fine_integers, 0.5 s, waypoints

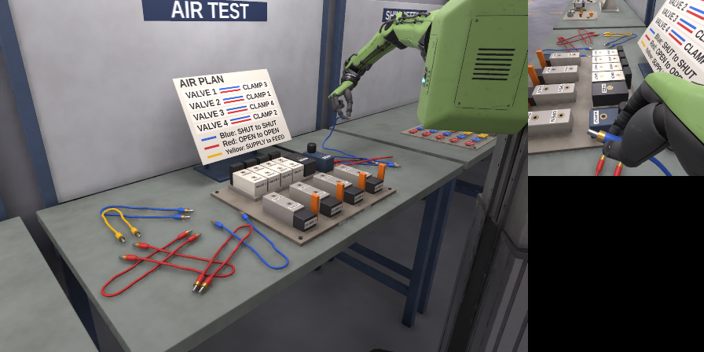R 299 -562 1041, -30 43 -85, 83 56 -1, 2, tips 16 34 124, 16 57 126, 7 45 63, -10 43 56. Base. Camera 271 802 1361, 22 -89 -39, -97 -24 0
29855,-56215,104147,-12433,-23178,-3383,181,1568,3401,12409,1617,5656,12560,688,4509,6253,-1018,4251,5616,0,0,0

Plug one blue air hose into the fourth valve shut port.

29643,-56238,104215,-12439,-23184,-3376,0,1898,5584,11602,1985,3606,11673,685,4507,6237,-1015,4179,5670,5211,-3,-47
